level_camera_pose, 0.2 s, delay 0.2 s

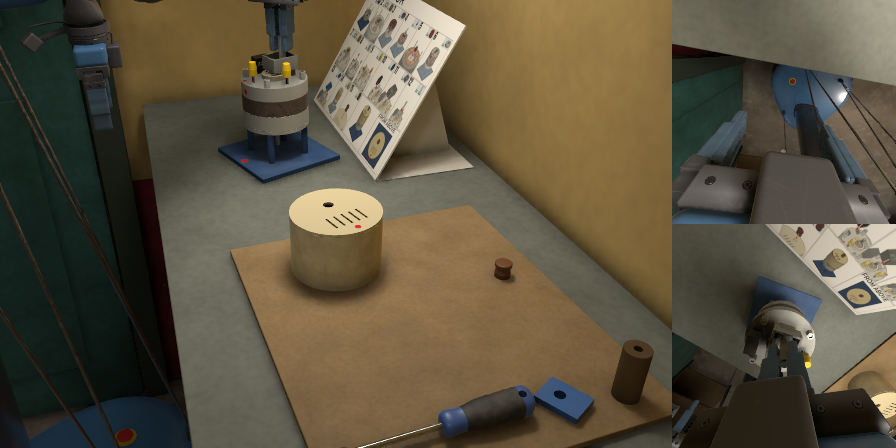R -99 340 1198, 1 100 1, 91 0 -41, 12. L -404 429 1102, 0 100 0, 28 0 -96, 94. Base. Camera 1406, 0 51 86, 100 1 0
R475585549501600501591500459012 L399607526500600500528500404094 B500500500

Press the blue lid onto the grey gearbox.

R475584549501600501591500459026
